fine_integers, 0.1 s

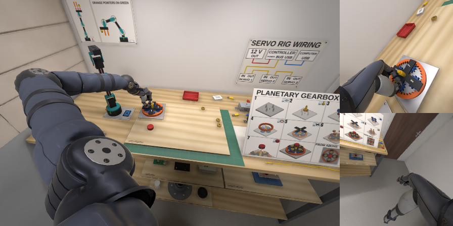R 389 -434 268, 0 0 -100, 100 0 0, 96, tips 15 -12 123, 21 106 124, 4 106 125, -13 107 122, -28 104 102. L 404 670 54, 0 -1 -100, -93 -36 0, 0, tips 19 -40 122, 19 -53 123, 6 -45 63, -10 -42 57, -22 -42 51. Base. Head 52 40. Camera 103 67 546, 47 60 -64, 79 -62 0
38934,-43352,26802,-22208,-22203,6,9600,1494,-1196,12309,2112,10565,12424,395,10618,12530,-1255,10668,12163,-2816,10436,10223,40370,66983,5410,25824,-17772,126,0,1879,-4030,12221,1904,-5328,12326,626,-4515,6298,-1032,-4164,5678,-2162,-4161,5138,0,0,0,9053,6963

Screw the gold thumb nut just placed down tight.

38873,-43327,26837,-22213,-22212,-2,9600,1493,-1192,12310,2112,10562,12425,393,10616,12531,-1256,10666,12164,-2816,10434,10224,40134,67372,5613,25890,-17684,66,0,1738,-5115,11790,1919,-4249,11840,627,-4523,6290,-1001,-4236,5594,-2139,-4163,5131,-4,0,3,9049,6963
